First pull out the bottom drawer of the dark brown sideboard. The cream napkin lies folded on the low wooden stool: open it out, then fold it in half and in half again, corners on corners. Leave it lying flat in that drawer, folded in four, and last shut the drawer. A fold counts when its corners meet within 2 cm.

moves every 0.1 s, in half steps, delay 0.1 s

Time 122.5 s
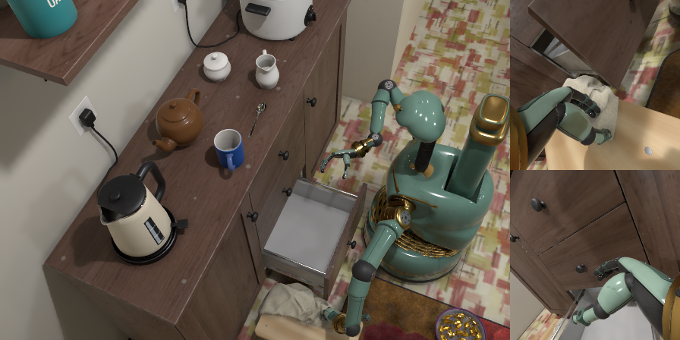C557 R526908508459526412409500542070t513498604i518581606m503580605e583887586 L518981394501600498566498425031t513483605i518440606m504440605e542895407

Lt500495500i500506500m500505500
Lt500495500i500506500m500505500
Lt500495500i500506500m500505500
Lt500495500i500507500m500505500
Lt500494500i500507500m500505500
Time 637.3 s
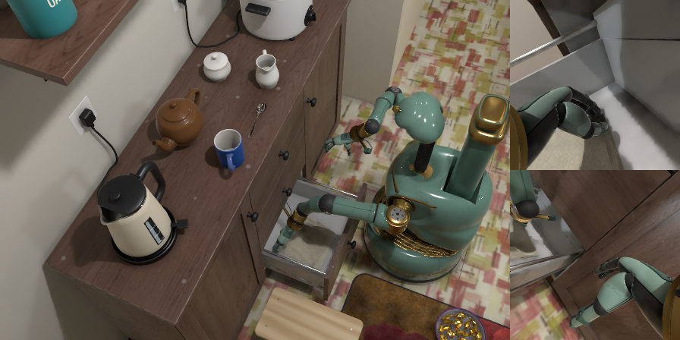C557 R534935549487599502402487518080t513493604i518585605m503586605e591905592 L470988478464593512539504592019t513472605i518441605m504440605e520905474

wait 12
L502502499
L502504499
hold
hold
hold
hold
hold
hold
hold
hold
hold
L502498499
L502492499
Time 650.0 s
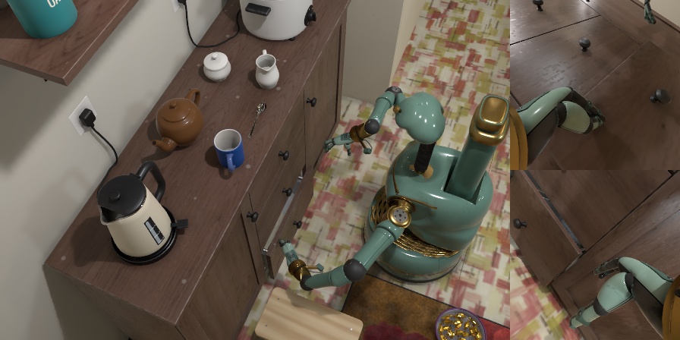C557 R534935549487599502402487518080t513493604i518585605m503586605e591904592 L476954460465571562535571439000t512461603i518461604m506461604e536903412

L480498510
L489498506
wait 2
L497498502
L492498503
L491498505
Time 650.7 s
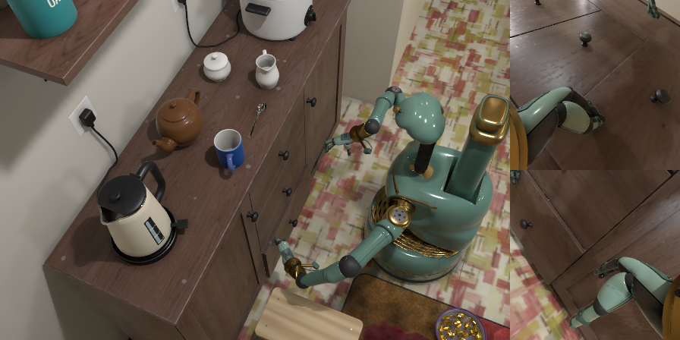C557 R534935549487599502402487518080t513493604i518585605m503586605e591904592 L473954462465571561535571439000t512461603i518461604m506461604e532903415

L489498506
L489498506
L489498506
L489498506
L489498506
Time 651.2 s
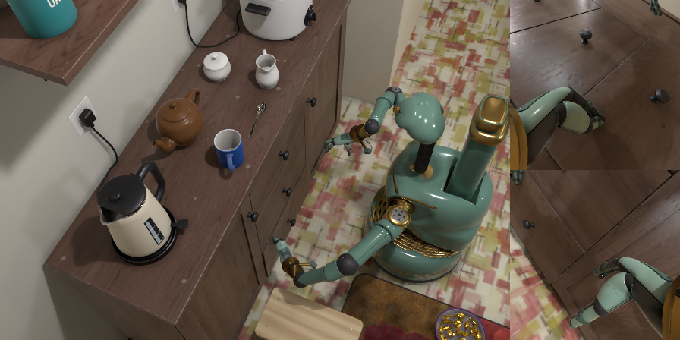C557 R534935549487599502402487518080t513493604i518585605m503586605e591904592 L470954463465571561535571439000t512461603i518461604m506461604e530904417

L489498506
L489498506
L489498506
L487498506
L502500499
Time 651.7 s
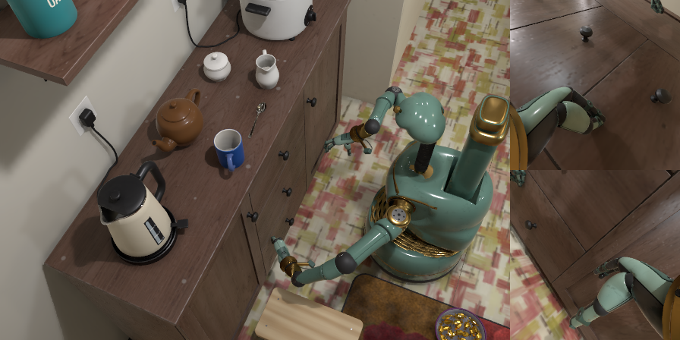C557 R534934549487599502402487518080t513493604i518585605m503586605e591904592 L469954464465571561535571439000t512461603i518461604m506461604e529904419

L502500499
hold
L498498501
hold
hold
L515494493t504481490i498513493m498505497
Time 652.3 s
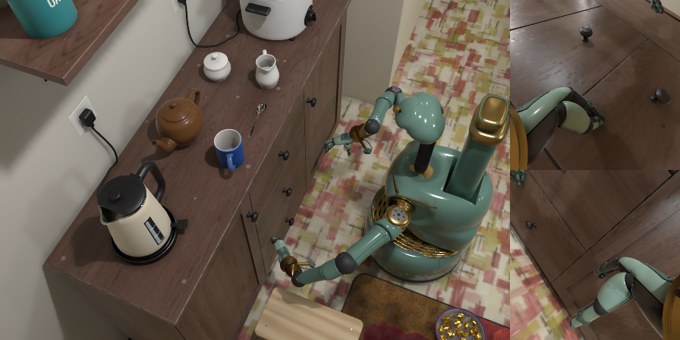C557 R534935549487599502402487518080t513493604i518585605m503586605e591904592 L469955464465571561535571439000t512461603i518461604m506461604e529904418

L535490483t502496498i499500499m498494500
L555482472t501522503i501478503m499476503
L568476467t502531504i502466502m499469502
L567472472502502499500t501535502i500473501m500475501
L557466475t500521499i499481498m500486499
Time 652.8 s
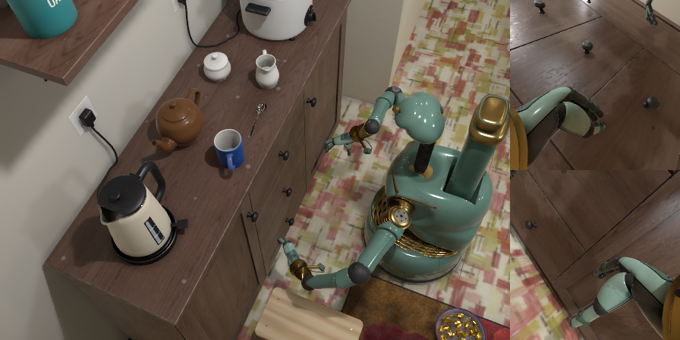C557 R534935549487599502402487518080t513493604i518585605m503586605e591904592 L479951458464571561536571439021t512476605i519443607m503441607e542904407

L554460468m500492499
L557456463m500495499
L555458467500500500500
L546464474
L534474481
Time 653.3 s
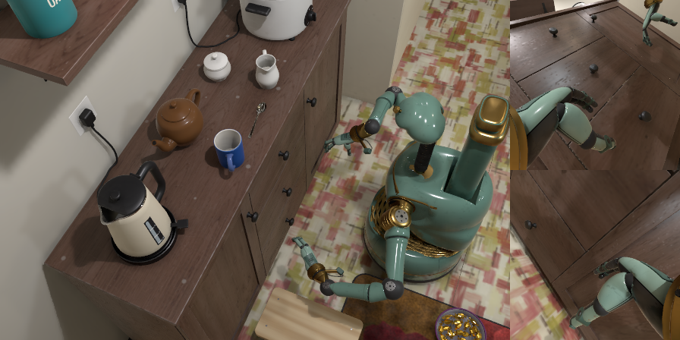C557 R534935549487599502402487518080t513493604i518585605m503586605e592904592 L494941450464571561536571439060t512496604i518424605m503425605e566912398

L523484487
L512490493
hold
L502498499
hold
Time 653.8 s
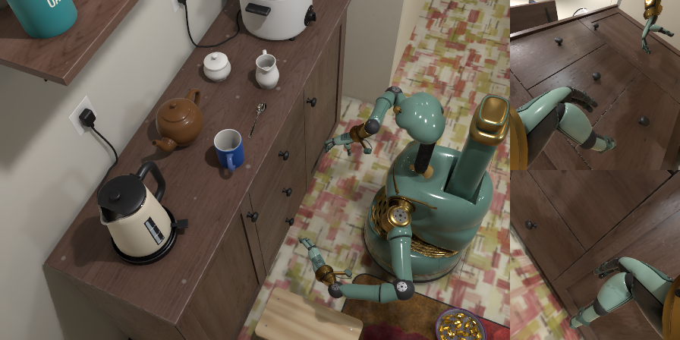C557 R534935549487599502402487518080t513493604i518585605m503586605e591904592 L499937447465570562535571439060t512497604i518424605m503424605e572911398

hold
hold
hold
hold
hold
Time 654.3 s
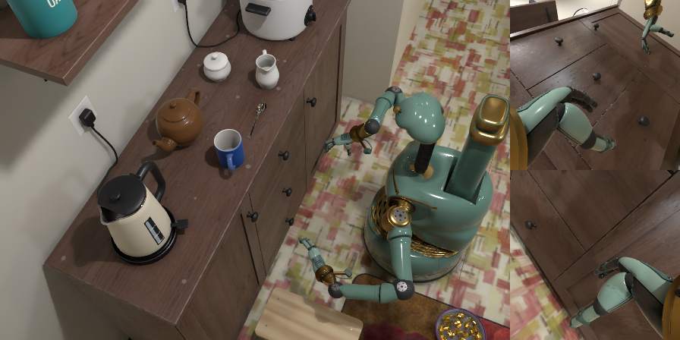C557 R534935549487599502402487518080t513493604i518585605m503586605e591904592 L499937446465570562535571439060t512497604i518424605m503424605e572911398

hold
